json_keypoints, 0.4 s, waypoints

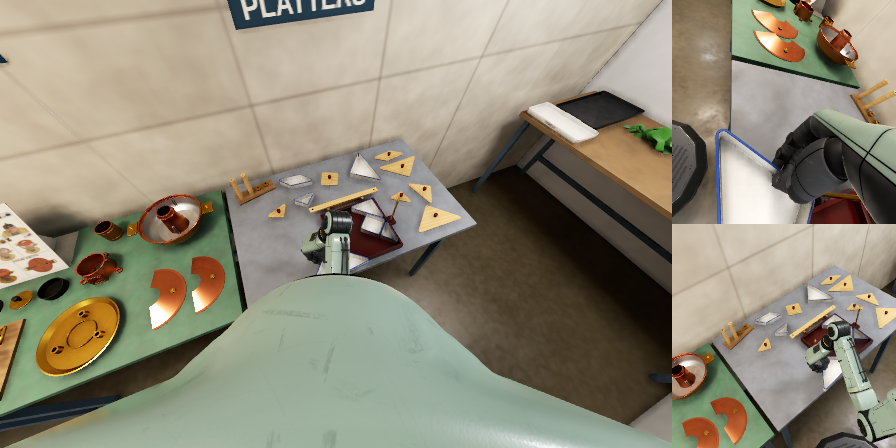R 444 50 920, -8 -26 -96, 29 92 -27, 0, tips 20 45 148, 30 62 149, 10 62 149, -13 52 68. Base. Camera 99 -1 1716, 54 -1 -84, -1 -100 0
{"arm": {"points": [453.8, 81.0, 1035.6, 441.0, 40.7, 922.9, 446.9, 59.0, 917.4], "thumb": [19.9, 44.9, 147.9], "index": [30.5, 62.5, 148.5], "middle": [9.7, 62.2, 149.3], "ring": [-13.5, 52.1, 67.7]}, "base": [0.0, 0.0, 0.000]}

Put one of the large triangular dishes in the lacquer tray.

{"arm": {"points": [469.0, 10.2, 1038.3, 454.7, -31.0, 926.1, 461.1, -12.9, 920.4], "thumb": [21.9, 76.9, 132.9], "index": [28.4, 53.8, 145.0], "middle": [5.8, 44.6, 139.2], "ring": [-13.4, 52.2, 67.7]}}
